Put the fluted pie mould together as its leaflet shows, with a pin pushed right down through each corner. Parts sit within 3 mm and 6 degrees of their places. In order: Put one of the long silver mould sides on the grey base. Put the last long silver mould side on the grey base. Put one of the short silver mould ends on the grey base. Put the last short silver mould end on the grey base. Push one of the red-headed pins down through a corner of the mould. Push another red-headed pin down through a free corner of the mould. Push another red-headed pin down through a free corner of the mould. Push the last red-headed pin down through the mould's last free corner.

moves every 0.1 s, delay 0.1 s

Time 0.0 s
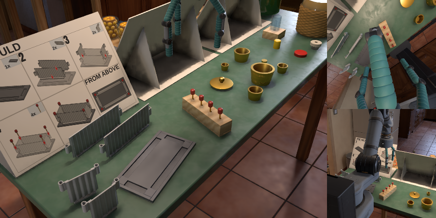C535 R512592447500600500566500575128e555489421

hold
B500504500
B500513500
B500527500
B500540500
B501550500
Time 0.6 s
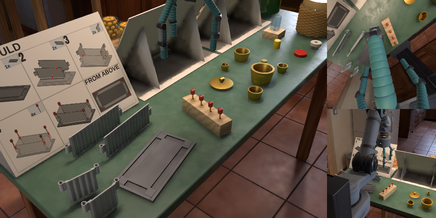C535 R507592442499600500566500575128e552488417

B501557500
B500561499
B500562499
B500561500
B500555500
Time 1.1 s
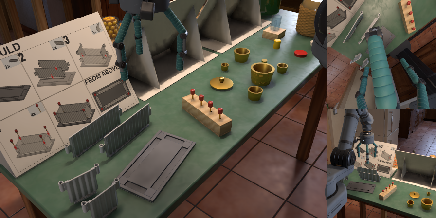C535 R483592415500600500566500575128e527489389

B500547500
B500536500
B501524500
B500511500
hold
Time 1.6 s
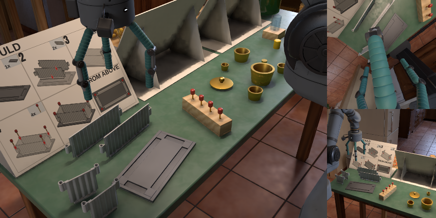C535 R471592402500600501566499575128e515489377

hold
hold
hold
hold
hold
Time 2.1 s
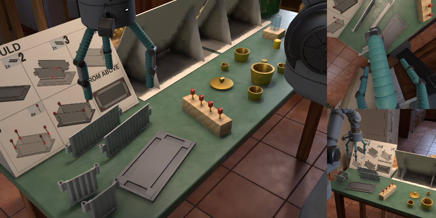C535 R472592403500600500566500575128e515488377

hold
hold
hold
hold
R500499500
Re502503499
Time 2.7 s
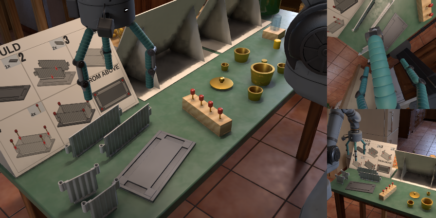C535 R472592403500600500566500575128e515489376

Re503506498
Re504509497
Re504510497
Re505512497
Re505513496
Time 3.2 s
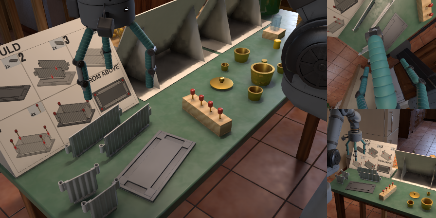C535 R472592403500600501566500575128e517493375

Re505515496
Re504516496
Re504517497
Re504518497
R500500500e503519497
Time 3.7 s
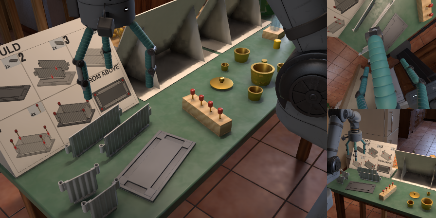C535 R472592403500600500566500575128e520500373

Re503519498
Re502518498
R500501500e501518498
Re500516499
Re500515499
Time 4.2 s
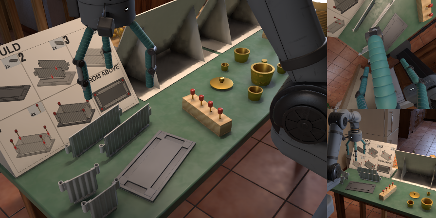C535 R472592403500600500566500575128e522510372

Re500512500
R500501500e500510500
Re499507500
hold
hold
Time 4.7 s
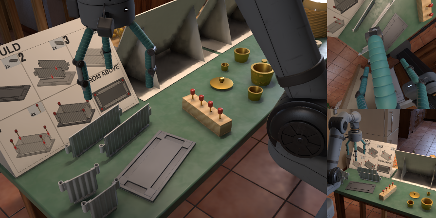C535 R472592403500600500566500575128e522516371

hold
hold
R497505504500499500460
R493510509500498500460
R487519518500494500460
R481527526500488500460
